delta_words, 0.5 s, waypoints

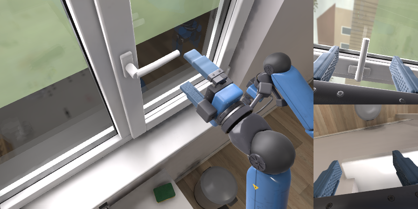R 364 696 450, 0 100 0, -82 0 -57, 94. L 69 354 313, -56 0 83, 0 100 0, 94. Camera 1840, -1 84 54, 100 1 0

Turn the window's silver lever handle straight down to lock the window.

R right 0 L left 34 up 3 away 50 close 52
